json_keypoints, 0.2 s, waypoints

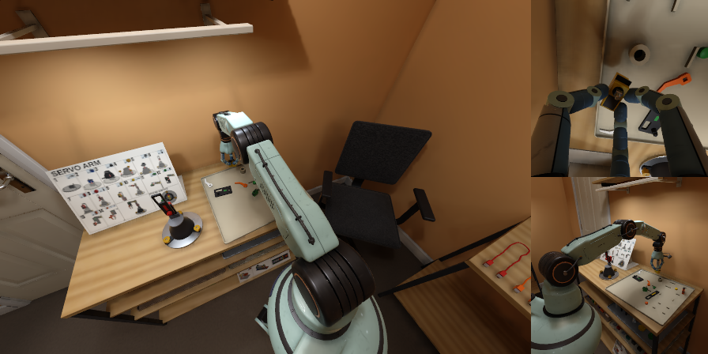R 634 -255 887, 0 -1 -100, -77 64 -1, 18, tips 0 -23 146, 11 8 145, -11 8 145. Base. Head -48 48. Camera 21 148 1553, 45 -50 -74, -74 -67 0
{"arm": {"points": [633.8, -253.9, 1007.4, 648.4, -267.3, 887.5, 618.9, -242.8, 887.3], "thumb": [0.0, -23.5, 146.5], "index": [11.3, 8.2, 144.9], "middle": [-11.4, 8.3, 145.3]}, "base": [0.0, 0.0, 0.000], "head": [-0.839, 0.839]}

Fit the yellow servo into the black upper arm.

{"arm": {"points": [635.1, -251.6, 1007.2, 644.0, -260.6, 887.3, 625.7, -245.4, 887.2], "thumb": [0.0, -15.8, 143.7], "index": [7.4, 3.4, 142.8], "middle": [-7.3, 2.5, 142.3]}, "base": [-1.3, -1.7, 0.000]}
